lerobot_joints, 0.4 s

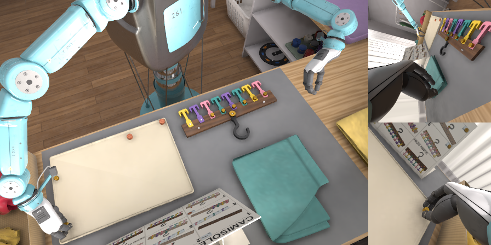R joints 37 89 -97 49 25 32 86, 255 -763 36, 0 0 -100, 95 -32 0, 8, tips 15 35 124, 24 57 125, 6 59 125. L joints 65 16 -39 50 87 -73 -106, 634 96 147, 44 -26 -86, 34 93 -11, 10, tips 15 -34 124, 21 -59 125, 4 -59 125. Torso joints 320. Base. Camera 651 -587 880, -34 35 -87, 77 63 -5
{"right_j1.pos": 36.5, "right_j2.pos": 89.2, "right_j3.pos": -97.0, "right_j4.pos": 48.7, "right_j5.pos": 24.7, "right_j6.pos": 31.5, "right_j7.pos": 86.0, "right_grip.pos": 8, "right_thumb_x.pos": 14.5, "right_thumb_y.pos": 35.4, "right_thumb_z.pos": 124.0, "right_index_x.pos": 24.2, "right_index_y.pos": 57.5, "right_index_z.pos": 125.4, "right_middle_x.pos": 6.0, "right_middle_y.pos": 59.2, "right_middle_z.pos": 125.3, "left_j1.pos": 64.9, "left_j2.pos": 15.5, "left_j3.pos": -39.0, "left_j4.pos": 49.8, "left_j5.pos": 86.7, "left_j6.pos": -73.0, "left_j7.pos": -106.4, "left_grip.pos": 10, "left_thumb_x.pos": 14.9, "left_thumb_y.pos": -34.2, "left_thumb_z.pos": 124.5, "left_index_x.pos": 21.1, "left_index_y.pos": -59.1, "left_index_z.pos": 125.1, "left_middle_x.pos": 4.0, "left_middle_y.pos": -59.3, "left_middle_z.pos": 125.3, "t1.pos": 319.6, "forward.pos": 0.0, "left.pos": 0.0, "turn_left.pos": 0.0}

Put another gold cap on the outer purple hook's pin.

{"right_j1.pos": 38.2, "right_j2.pos": 96.2, "right_j3.pos": -95.2, "right_j4.pos": 65.6, "right_j5.pos": 25.9, "right_j6.pos": 21.7, "right_j7.pos": 81.8, "right_grip.pos": 0, "right_thumb_x.pos": 15.1, "right_thumb_y.pos": 42.4, "right_thumb_z.pos": 122.0, "right_index_x.pos": 23.3, "right_index_y.pos": 53.6, "right_index_z.pos": 124.2, "right_middle_x.pos": 6.6, "right_middle_y.pos": 54.9, "right_middle_z.pos": 123.3, "left_j1.pos": 64.9, "left_j2.pos": 15.5, "left_j3.pos": -39.0, "left_j4.pos": 49.8, "left_j5.pos": 86.7, "left_j6.pos": -73.0, "left_j7.pos": -106.4, "left_grip.pos": 11, "left_thumb_x.pos": 14.7, "left_thumb_y.pos": -34.1, "left_thumb_z.pos": 124.2, "left_index_x.pos": 21.2, "left_index_y.pos": -59.3, "left_index_z.pos": 125.2, "left_middle_x.pos": 4.0, "left_middle_y.pos": -59.1, "left_middle_z.pos": 125.0, "t1.pos": 319.6, "forward.pos": 0.0, "left.pos": 0.0, "turn_left.pos": 0.0}
